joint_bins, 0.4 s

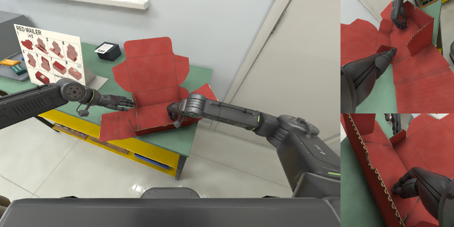R joints 56 35 -76 114 39 -64 38, 461 -12 773, 1 0 -100, 75 66 1, 0, tips 11 43 101, 17 37 103, 3 41 103, -10 42 102, -24 44 92. L joints 79 70 -94 109 96 -47 -27, 466 251 806, -3 6 -100, -51 86 6, 25, tips 46 -87 62, 23 -121 80, 3 -128 86, -15 -122 82, -34 -105 70. Torso joints 624. Base. Head 0 54. Camera 124 1 1285, 58 0 -81, 0 -100 0

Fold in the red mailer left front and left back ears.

129 128 128 129 129 127 128 0 128 128 128 128 128 128 128 128 128 128 128 128 128 128 128 137 119 116 136 104 130 167 80 128 128 128 127 129 129 128 128 128 128 128 128 128 128 128 127 128 128 128 128 128
